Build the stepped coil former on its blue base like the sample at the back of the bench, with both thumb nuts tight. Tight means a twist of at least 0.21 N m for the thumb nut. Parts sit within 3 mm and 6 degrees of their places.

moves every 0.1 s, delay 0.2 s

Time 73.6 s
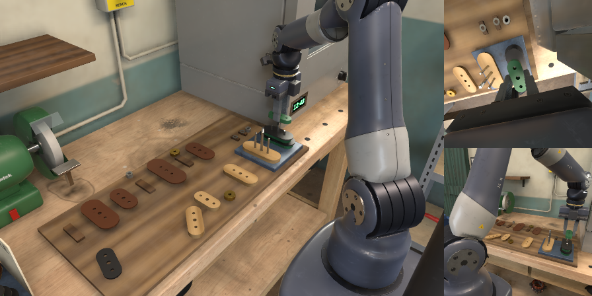C536 R542643482500600500564500577027e562541412

R500504500
R500504499
R500503499
hold
hold
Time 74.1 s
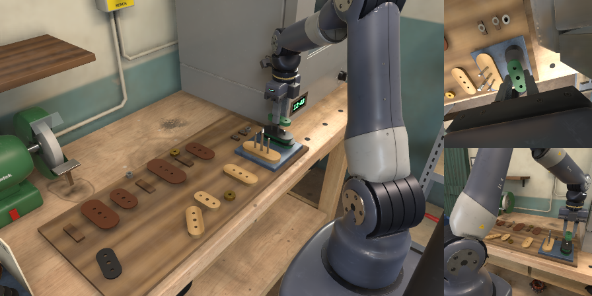C536 R542646482500600500564500577027e562541413

hold
R501504500
R501509499
R500514499
R500515500
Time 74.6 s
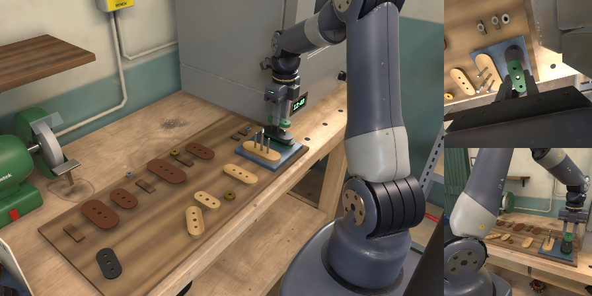C536 R542647482500600500564500577027e562542414

R500514500
R501511499500500500515
R501505499500500500510
hold
hold
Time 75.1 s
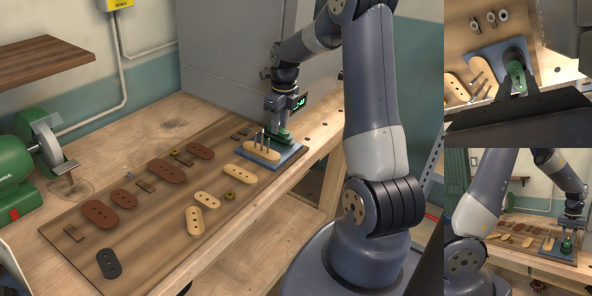C536 R542654482500600500564500577034e561544417

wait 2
R500493499
R500485499500500500513
R498473497
R495465493
R487467484500501500500
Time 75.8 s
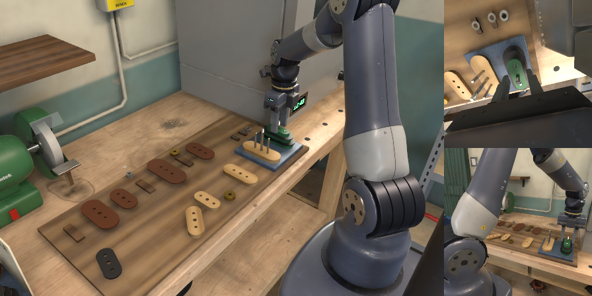C536 R542651482500600500564500577039e561543416

R478476475500502500500
R470488466500502500500
R466498462500503500500
R464500460500503500500
R463499459499503500500
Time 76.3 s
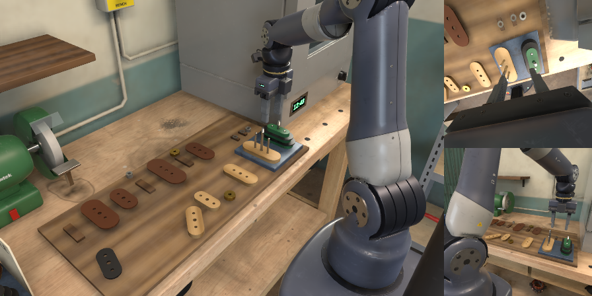C536 R532638471500600500566500575050e561537403

R463502458499503501500
R464507458500503501500
R464509460500503500500
R464510461499503500500
R463510460499503501500
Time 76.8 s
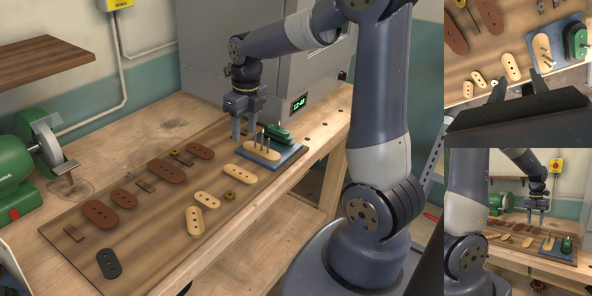C536 R512639449500600501570499571050e558535393

R464509460500503501500
R465509459500503501500
R464510459499503501500
R464510460499504500500
R463510461499504500500
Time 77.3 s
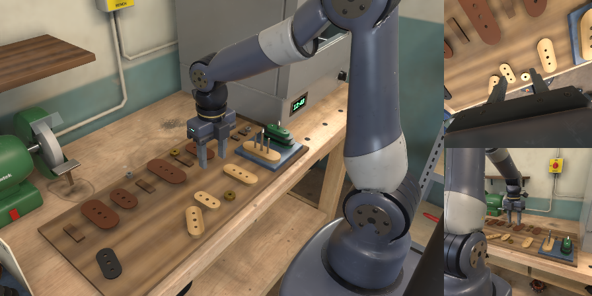C536 R493644427500600501574499567050e550536389

R463510460499503501500
R464510460500503501500
R464510460500503501500
R463511460499503501500
R464510461499503501500
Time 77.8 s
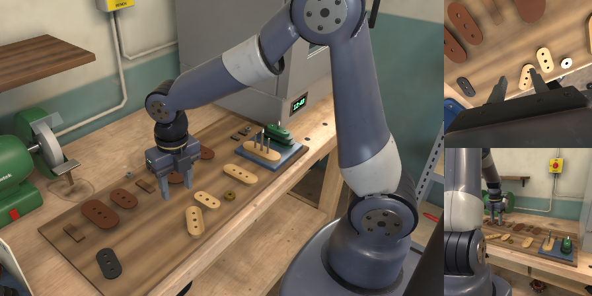C536 R473650405501600500578499562050e537540384

R464509461500503501500
R464510461500502500500
R465511461499502500500
R470511467499502501500
R477510474499502501500
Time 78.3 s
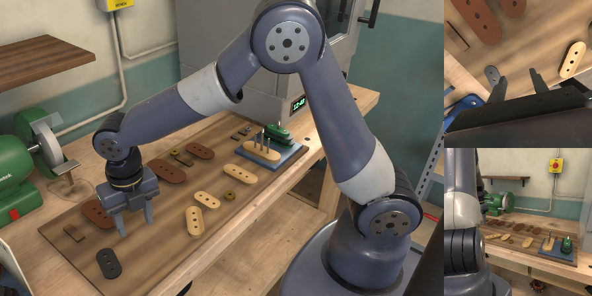C536 R453655383501600501581499558050e522548377

R486510486
R494509495
R499505499
hold
hold
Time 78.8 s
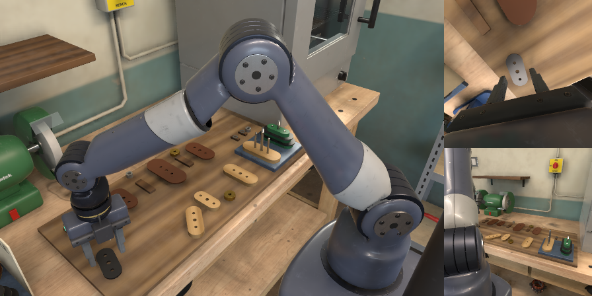C536 R442661371501600500583500556050e512555372

hold
hold
hold
R502499501
hold
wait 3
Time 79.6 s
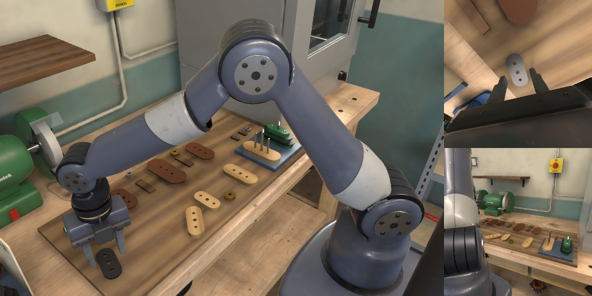C536 R442662371500600500583500556050e512555372

hold
R501500501
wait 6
R501503500
R501508501
R502509501
R501507500
R501505500
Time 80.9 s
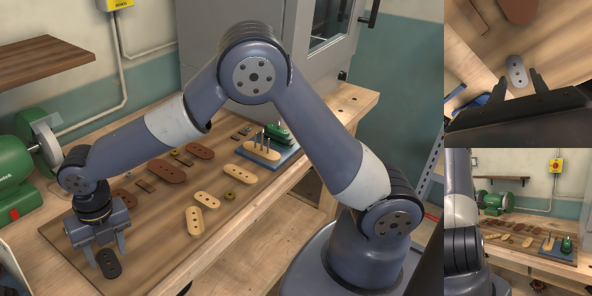C536 R442664371500600500583500556050e511556372

R501503500
R501502500
hold
R501500500500500500460
R501500500500500500460
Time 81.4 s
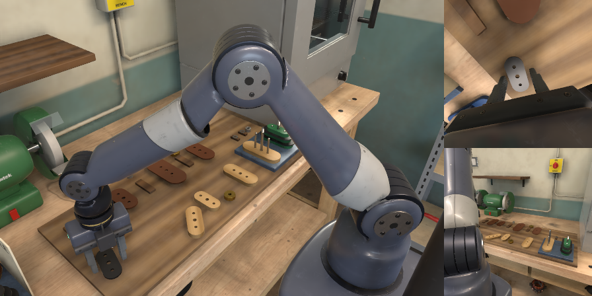C536 R442667371500600500583500556050e510557372

R501500501500500500460
R501499501500500500461
hold
R501499500
hold
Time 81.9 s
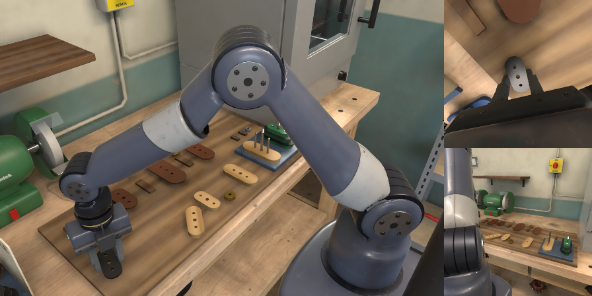C536 R442667371500600500583500556037e510558372

hold
R502493501
R504486503
R511483510
R518484518500499500500
R525486528500498500500
R531488536500497500500
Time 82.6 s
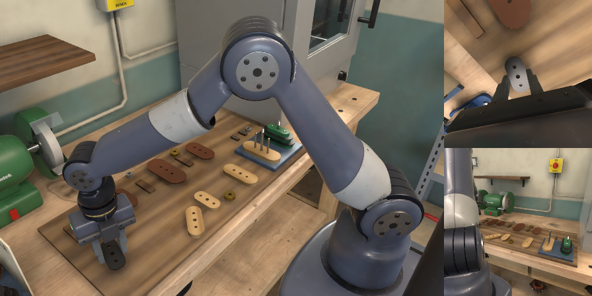C536 R445662374500600500583500556037e513555373

R536489539500497500500
R539489539501497500500
R540489540501497500500
R539488541500497500500
R537488542500497499500
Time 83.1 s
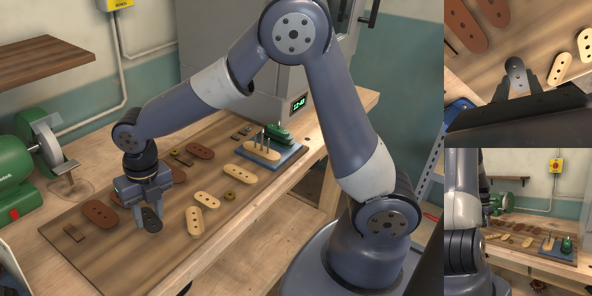C536 R463656394500600500580500560037e527545381

R536489541501497499500
R537490541501497500500
R537490540500497500500
R538490540500497499500
R538490541501497499500
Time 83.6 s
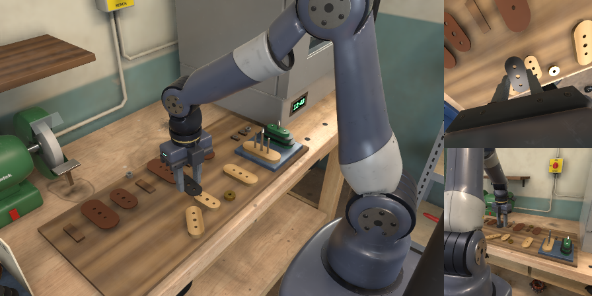C536 R483650417499600499576501565037e542539388

R538489541501496499500
R536489540501496499500
R536489541500497500500
R536489542500497500500
R538489542501497499500
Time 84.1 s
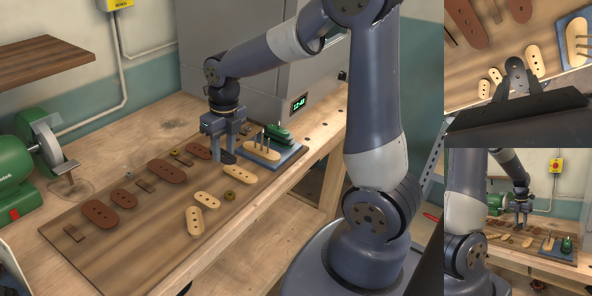C536 R503644438500600500572500570037e553536392

R539490541501497499500
R540493541500497500500
R539497542500497500500
R538499541501497499500
R538500540501497499500
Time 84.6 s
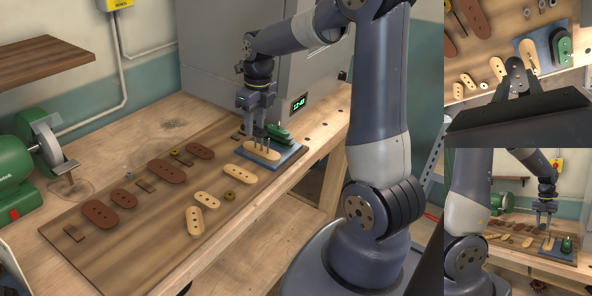C536 R524640461499600499568501574037e559536398

R534504536
R526508529500498499500
R517509520
R509507511501499500500
R504504505
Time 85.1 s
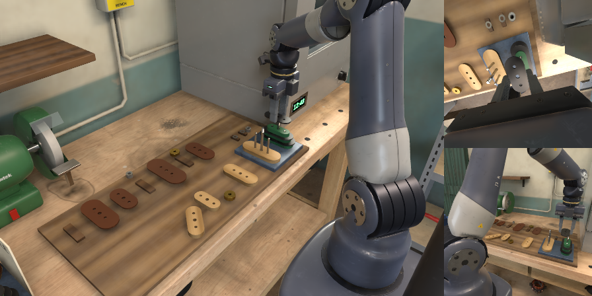C536 R541642479500600499564500577037e562540409

R502503502
R500502500
R499502499
hold
R500500500
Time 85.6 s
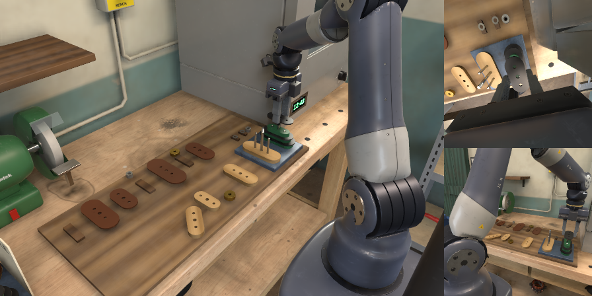C536 R542644482500600500564500577037e563541412

hold
hold
hold
hold
R500500499
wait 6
R500500499
R500501499
R500503500
R500504500
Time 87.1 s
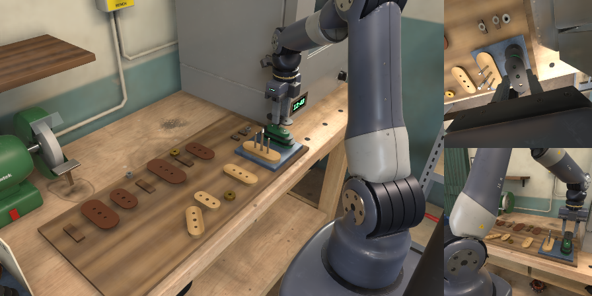C536 R542645481500600500564500577037e562541412

R500504500
R500504500
hold
hold
hold
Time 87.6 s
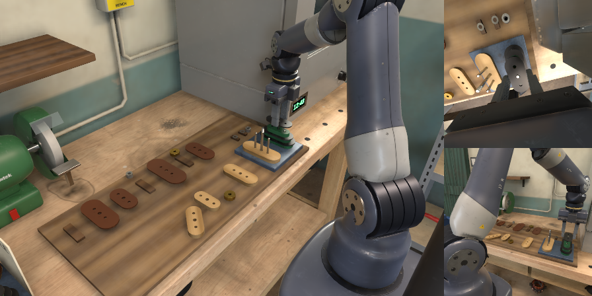C536 R542647482500600500564500577037e562542414

R500502499
R500506499
R500510499
R501511499
R501509500
R500506500500500500515
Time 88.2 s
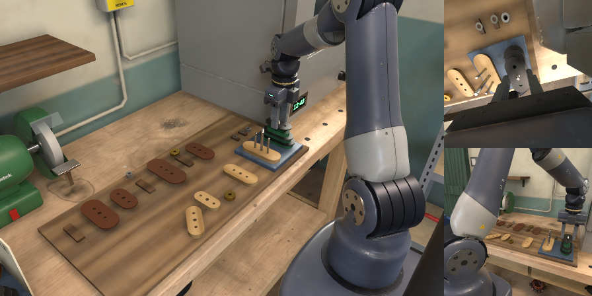C536 R542650482500600500564500577037e562542415

R500503500500500500509
hold
hold
hold
hold
